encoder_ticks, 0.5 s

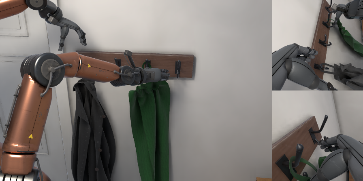R joints -56 48 -55 91 -7 -11 101, 676 6 1594, 66 65 -37, 71 -71 1, 81, tips 1 -14 100, 17 90 104, 3 89 105, -10 90 102. L joints -15 -5 13 89 -33 71 25, 399 156 1726, 0 0 -100, -100 0 0, 81, tips 13 10 103, 18 -89 104, 3 -89 105, -11 -90 102. Torso joints 512. Camera -92 -838 2098, 55 69 -46, 78 -62 0
1407,2592,1418,3080,1974,1923,3197,81,1,-14,100,17,90,104,3,89,105,-10,90,102,1879,1993,2195,3066,1677,2850,2338,81,13,10,103,18,-89,104,3,-89,105,-11,-90,102,512

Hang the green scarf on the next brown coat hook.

1406,2577,1416,3098,1967,1913,3189,81,15,-10,104,17,90,104,3,89,105,-11,90,102,1879,1993,2195,3066,1677,2850,2338,81,13,10,103,18,-89,104,3,-89,105,-11,-90,102,512
